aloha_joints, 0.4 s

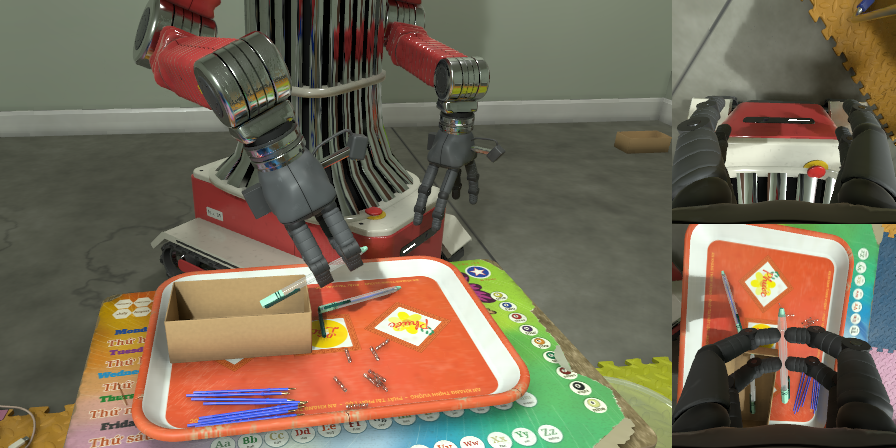R joints 6 19 31 101 46 -88 10, 409 -458 366, 28 28 -92, 81 -58 8, 3, tips 18 -10 130, 18 8 130, -18 8 130, -18 -11 130. L joints 10 -5 -37 92 -10 -87 127, 326 -9 265, -1 0 -100, 0 -100 0, 126, tips 18 74 147, 18 -74 147, -18 -74 147, -18 74 147. Torso joints 138. Camera 757 -922 703, -54 72 -43, 79 61 1
[0.182, -0.094, -0.653, 1.605, -0.182, -1.522, 2.217, 1.00, 0.018, 0.074, 0.147, 0.018, -0.074, 0.147, -0.018, -0.074, 0.147, -0.018, 0.074, 0.147, 0.098, 0.330, 0.548, 1.763, 0.799, -1.535, 0.178, 0.02, 0.018, -0.010, 0.130, 0.018, 0.008, 0.130, -0.018, 0.008, 0.130, -0.018, -0.011, 0.130, 0.138]

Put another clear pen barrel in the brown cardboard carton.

[0.182, -0.094, -0.653, 1.606, -0.182, -1.522, 2.217, 1.00, 0.018, 0.074, 0.147, 0.018, -0.074, 0.147, -0.018, -0.074, 0.147, -0.018, 0.074, 0.147, -0.039, 0.298, 0.838, 1.678, 1.166, -1.570, 0.011, 0.00, 0.018, -0.007, 0.128, 0.018, 0.003, 0.126, -0.018, 0.002, 0.126, -0.018, -0.004, 0.126, 0.138]
